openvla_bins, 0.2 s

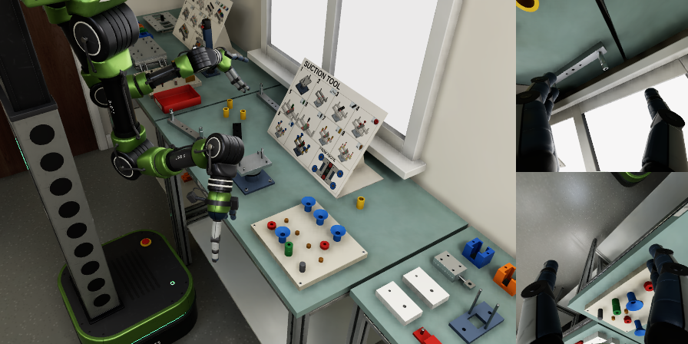R -92 162 1204, 1 78 63, 19 -62 76, 126, tips 0 -75 146, 12 74 147, -12 74 147. L -51 -384 1811, 70 33 63, 0 -88 47, 126, tips 0 73 146, 12 -71 147, -12 -71 147. Base. Camera 970, -1 -78 -63

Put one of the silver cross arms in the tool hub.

128 128 128 128 128 128 255 128 128 128 128 128 128 128 128 128 141 132 125 134 124 160 213 128 123 128 128 133 128 128 133 128 128 128 128
